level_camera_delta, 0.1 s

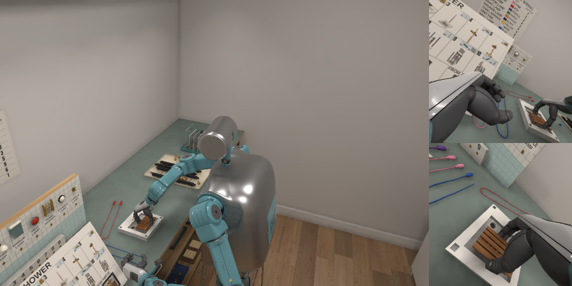R -286 1089 1215, 16 99 -6, -92 17 35, 57, tips 15 11 124, 21 83 125, 5 83 124. L -260 1014 926, -4 26 96, 100 0 4, 31, tips 15 -23 125, 21 -70 125, 4 -70 125. Base. Camera 1125, 3 46 89, 100 -6 0

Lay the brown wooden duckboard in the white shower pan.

R500502500500500500485t501514498i500492500m500494499 L500500500500500500499t500500500i500500500m500500500 B500500500
